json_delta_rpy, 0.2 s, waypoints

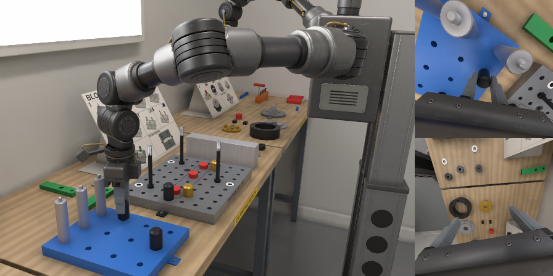R 470 -331 311, 0 0 -100, 100 3 0, 110. L 539 481 66, 0 0 -100, 20 -98 0, 28. Base. Camera 131 1215 514, 25 -92 -32, -96 -27 3

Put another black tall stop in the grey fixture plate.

{"right": {"position": {"x": -0.7, "y": -0.1, "z": 0.2}, "rotation": {"roll": -0.1, "pitch": -0.3, "yaw": 0.4}}, "left": {"position": {"x": -0.1, "y": -0.2, "z": 34.8}, "rotation": {"roll": 0.1, "pitch": 0.1, "yaw": 0.6}, "grip": 0.14}}
